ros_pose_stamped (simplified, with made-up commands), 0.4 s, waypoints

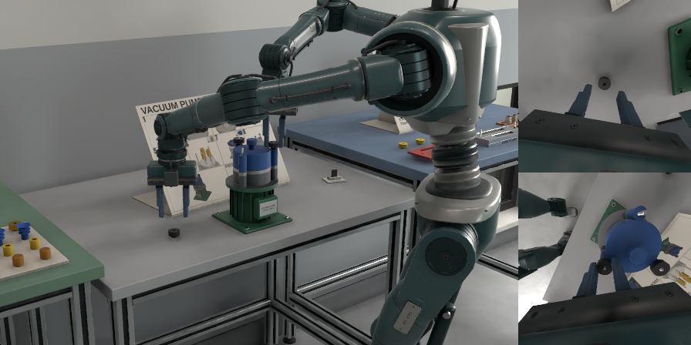R 402 12 202, 0 -1 -100, 97 26 0, 25. L 574 216 64, 0 1 -100, -91 -42 -1, 46. Base. Camera -211 1540 655, 37 -87 -31, -92 -39 0
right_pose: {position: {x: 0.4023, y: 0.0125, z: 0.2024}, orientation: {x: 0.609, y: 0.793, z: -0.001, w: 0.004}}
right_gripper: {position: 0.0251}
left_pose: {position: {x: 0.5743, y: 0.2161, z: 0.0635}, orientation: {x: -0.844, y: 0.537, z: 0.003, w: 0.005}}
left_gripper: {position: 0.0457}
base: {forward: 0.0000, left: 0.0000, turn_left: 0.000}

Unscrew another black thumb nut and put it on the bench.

right_pose: {position: {x: 0.4022, y: 0.0127, z: 0.2024}, orientation: {x: 0.605, y: 0.796, z: -0.004, w: 0.002}}
right_gripper: {position: 0.0361}
left_pose: {position: {x: 0.5743, y: 0.2162, z: 0.0634}, orientation: {x: -0.844, y: 0.536, z: 0.002, w: 0.005}}
base: {forward: -0.0004, left: 0.0003, turn_left: 0.000}
